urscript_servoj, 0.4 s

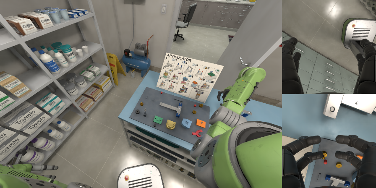R joints 53 29 48 31 127 138 -89, 413 -644 102, 0 -1 -100, -96 28 0, 26, tips 18 -22 130, 18 20 130, -18 20 130, -18 -20 130. L joints 65 -50 89 79 105 165 129, 203 461 87, 0 0 -100, 0 -100 0, 126, tips 18 74 147, 18 -74 147, -18 -74 147, -18 74 147. Torso joints 756. Base. Head -10 50. Camera 108 -14 698, 63 -11 -77, -17 -98 0
servoj([0.9274, 0.5017, 0.8435, 0.5467, 2.2184, 2.4071, -1.5597]) # right
rq_move(203) # right
set_thumb([0.018, -0.022, 0.130]) # right
set_index([0.018, 0.020, 0.130]) # right
set_middle([-0.018, 0.020, 0.130]) # right
set_ring([-0.018, -0.020, 0.130]) # right
servoj([1.1405, -0.8688, 1.5480, 1.3849, 1.8276, 2.8788, 2.2588]) # left
rq_move(0) # left
set_thumb([0.018, 0.074, 0.147]) # left
set_index([0.018, -0.074, 0.147]) # left
set_middle([-0.018, -0.074, 0.147]) # left
set_ring([-0.018, 0.074, 0.147]) # left
set_torso([0.756])
set_base([0.000, 0.000, 0.0000])
set_head([-0.1738, 0.8774])

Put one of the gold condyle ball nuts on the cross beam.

servoj([0.7716, 0.3129, 0.9878, 0.5750, 2.2290, 2.3971, -1.6690]) # right
rq_move(204) # right
set_thumb([0.018, -0.021, 0.131]) # right
set_index([0.018, 0.021, 0.131]) # right
set_middle([-0.018, 0.021, 0.131]) # right
set_ring([-0.018, -0.021, 0.131]) # right
servoj([1.1418, -0.8569, 1.5219, 1.3983, 1.8297, 2.8778, 2.2590]) # left
set_torso([0.760])
set_base([0.000, 0.000, 0.0002])
